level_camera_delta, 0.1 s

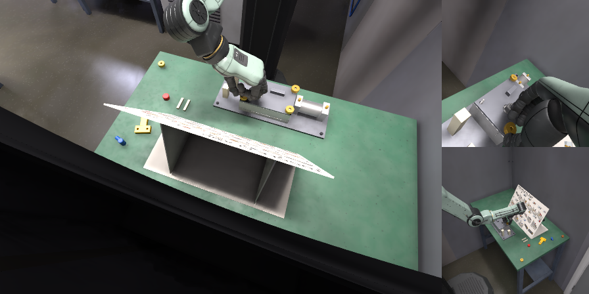R 61 497 394, 3 100 -1, 99 -3 -12, 23, tips 20 35 148, 30 77 150, 8 77 149, -13 48 80. Base. Camera 1405, -1 92 40, 100 1 0

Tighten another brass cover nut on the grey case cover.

R500501500500488500499t500500500i500499500m500500500r500500500
